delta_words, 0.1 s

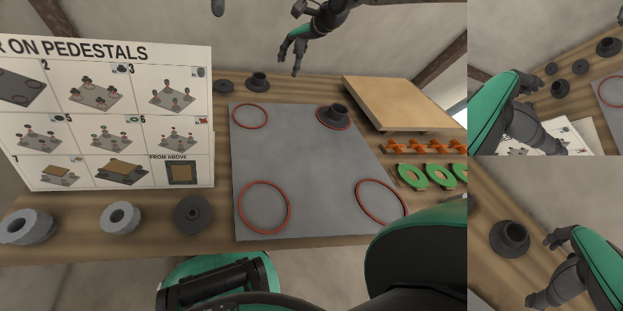R 210 267 561, 0 100 -1, -26 1 97, 84, tips 15 -2 124, 24 97 125, 7 97 126, -10 40 66, -21 39 60. L -29 53 295, 0 100 0, 26 0 -96, 96, tips 15 12 123, 21 -106 124, 4 -106 125, -13 -107 122, -28 -104 102. Base. Head -16 41. Camera 370, 6 83 55, 100 -8 0

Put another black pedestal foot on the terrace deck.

R left 31 up 1 away 23 tipaway 0 close 1t500499500i500500500m500500500r500500499l500500499 L right 0 B500500500
